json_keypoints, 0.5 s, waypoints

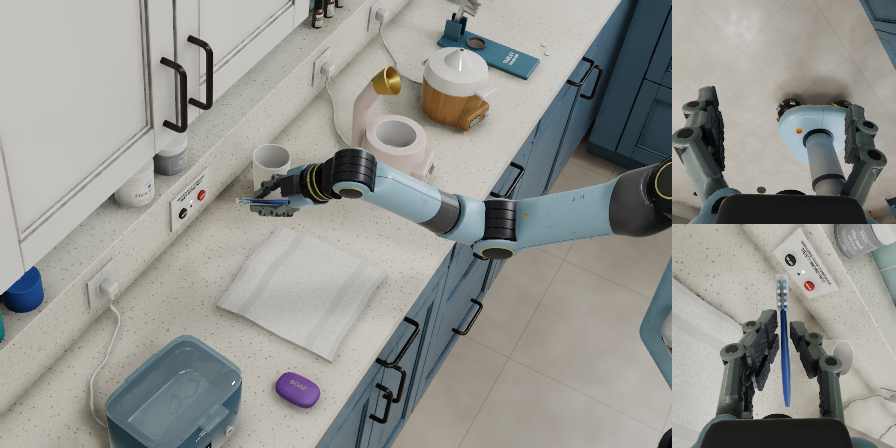R 639 -555 169, 52 -51 -69, -4 -82 57, 12. L 616 241 -24, 0 0 -100, 0 -100 0, 104. Camera 965 681 1430, -25 -65 -71, -96 27 9
{"right": {"points": [576.1, -493.7, 251.4, 639.2, -541.6, 160.0, 637.8, -567.8, 178.4]}, "left": {"points": [615.7, 240.7, 96.1, 615.6, 178.8, -23.9, 615.6, 302.8, -23.8]}}

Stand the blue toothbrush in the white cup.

{"right": {"points": [585.4, -545.6, 268.0, 645.0, -631.2, 207.7, 632.9, -644.2, 217.6]}, "left": {"points": [615.7, 240.8, 96.1, 615.7, 178.9, -24.0, 615.7, 302.9, -23.9]}}
